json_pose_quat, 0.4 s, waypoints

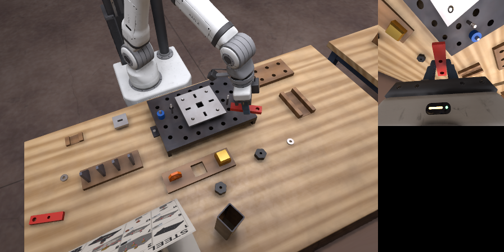R 539 253 924, 15 21 -97, -83 56 -1, 26. Base. Camera 909 -76 1522, -53 17 -83, 38 92 -5
{"arm": {"position": [0.539, 0.253, 0.924], "rotation": [0.118, -0.466, 0.875, 0.059], "gripper": 0.026}, "base": [0.000, 0.000, 0.000]}

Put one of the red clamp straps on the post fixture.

{"arm": {"position": [0.447, 0.252, 0.932], "rotation": [0.095, -0.668, 0.733, 0.086], "gripper": 0.001}}
